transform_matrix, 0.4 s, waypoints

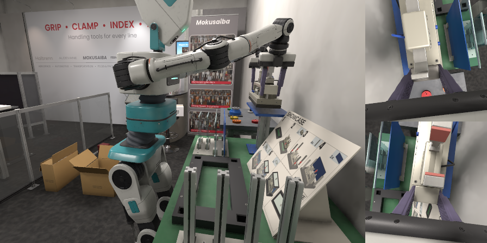R 575 45 1131, -2 25 -97, 100 3 -1, 54. L 566 320 1130, -1 -25 -97, -100 -3 1, 60. Base. Camera 413 -881 1223, -23 94 -25, 97 24 0
right matrix: -0.026 0.999 -0.021 0.575 0.967 0.030 0.253 0.045 0.254 -0.014 -0.967 1.131; gripper: 0.054
left matrix: 0.034 -0.999 -0.005 0.566 -0.967 -0.032 -0.254 0.320 0.254 0.014 -0.967 1.130; gripper: 0.060
base: 0.000 0.000 0.000

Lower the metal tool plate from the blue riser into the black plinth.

right matrix: -0.005 1.000 0.004 0.570 0.969 0.004 0.247 0.042 0.247 0.005 -0.969 1.140; gripper: 0.044
left matrix: 0.025 -1.000 -0.004 0.559 -0.966 -0.023 -0.257 0.317 0.257 0.010 -0.966 1.141; gripper: 0.050
base: -0.075 0.003 -0.087
